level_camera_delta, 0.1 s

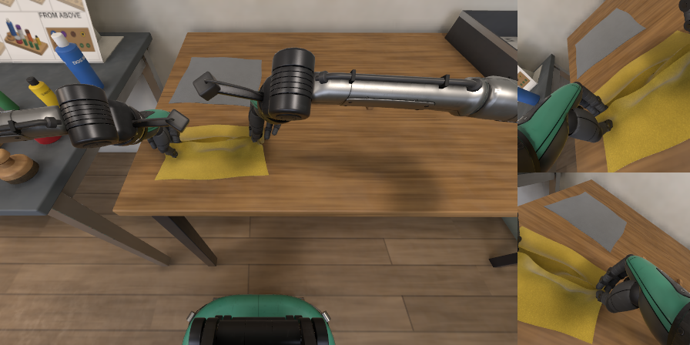R -8 338 323, -15 99 0, -2 -1 100, 0, tips 15 42 123, 21 55 126, 4 55 125, -13 50 122, -27 52 110. L -197 373 312, 2 100 2, 0 2 -100, 0, tips 16 -38 124, 22 -52 125, 4 -52 125, -13 -47 122, -28 -49 109. Base. Head 0 43. Camera 388, 0 83 55, 100 0 0

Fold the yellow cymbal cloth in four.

R500500500t501517493i500488496m500496498r500501500l500500500 L500500500499500500501t502481493i498512495m501505498r500499500l500500500 B500500500
